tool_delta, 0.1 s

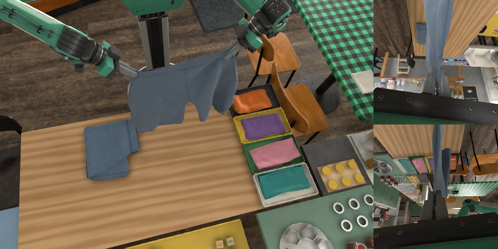R -162 725 518, 67 74 6, -24 14 96, 3. L 169 724 601, -62 74 -26, 24 -14 -96, 3. Base. Camera 1293, 3 91 41, 100 -3 0

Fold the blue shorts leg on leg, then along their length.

R500500499500500500498 L500500499500500500497 B500500500
